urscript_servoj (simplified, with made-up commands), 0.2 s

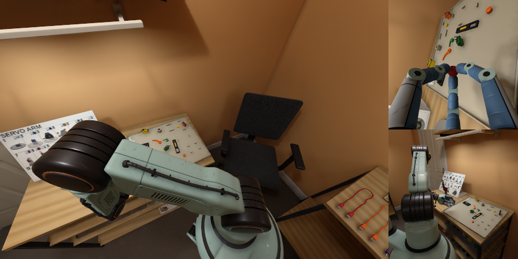R joints -38 48 114 -76 72 -17, 429 74 913, 43 -80 -42, -26 33 -91, 13, tips 0 -15 146, 13 7 146, -13 7 146. Torso joints 302. Base. Head -48 48. Camera 23 151 1553, 45 -50 -74, -74 -67 0
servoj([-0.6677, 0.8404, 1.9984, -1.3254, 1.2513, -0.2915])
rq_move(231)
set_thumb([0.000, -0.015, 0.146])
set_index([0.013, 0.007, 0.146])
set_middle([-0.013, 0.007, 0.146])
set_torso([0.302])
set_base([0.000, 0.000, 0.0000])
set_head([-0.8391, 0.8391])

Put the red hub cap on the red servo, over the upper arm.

servoj([-0.6866, 0.8569, 1.9951, -1.3846, 1.2955, -0.3840])
rq_move(255)
set_thumb([0.000, -0.009, 0.143])
set_index([0.004, 0.003, 0.142])
set_middle([-0.005, 0.003, 0.142])
